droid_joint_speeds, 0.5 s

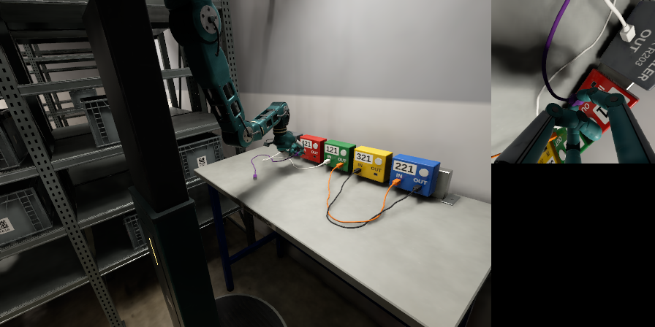R joints -13 13 90 0 -104 16, 539 78 72, 64 -4 -77, 77 -3 64, 24, tips 0 29 105, 14 8 150, -13 8 150. Torso joints 836. Base. Camera -265 -636 479, 54 75 -38, 78 -61 -10

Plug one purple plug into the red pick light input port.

[-0.05, 0.15, -0.37, 0.00, 0.22, 0.01, 0.94, 0.000, 0.000, 0.000, 0.000, 0.000, 0.000, 0.000, 0.000, 0.000, 0.000, 0.000, 0.000, 0.000]
